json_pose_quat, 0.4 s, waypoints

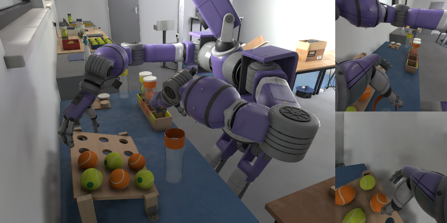R 621 60 261, 0 0 -100, 88 48 0, 78, tips 15 0 124, 24 93 125, 7 93 125, -10 40 66. L 313 39 282, -48 -30 -83, -58 82 3, 94, tips 15 7 124, 23 -101 126, 6 -101 125, -10 -40 66. Base. Camera 618 724 668, -35 -81 -46, -92 39 0
{"right": {"position": [0.621, 0.060, 0.261], "rotation": [0.001, -0.509, -0.861, 0.000], "gripper": 0.078, "thumb": [0.015, 0.000, 0.124], "index": [0.024, 0.093, 0.125], "middle": [0.007, 0.093, 0.125], "ring": [-0.010, 0.040, 0.066]}, "left": {"position": [0.313, 0.039, 0.282], "rotation": [0.286, 0.293, -0.909, 0.075], "gripper": 0.094, "thumb": [0.015, 0.007, 0.124], "index": [0.023, -0.101, 0.126], "middle": [0.006, -0.101, 0.125], "ring": [-0.010, -0.040, 0.066]}, "base": [0.000, 0.000, 0.000]}

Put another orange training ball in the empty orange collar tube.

{"right": {"position": [0.620, 0.059, 0.262], "thumb": [0.015, 0.000, 0.125], "ring": [-0.010, 0.040, 0.067]}, "left": {"position": [0.343, 0.075, 0.261], "rotation": [0.351, 0.267, -0.893, 0.093], "gripper": 0.093, "ring": [-0.010, -0.041, 0.065]}}
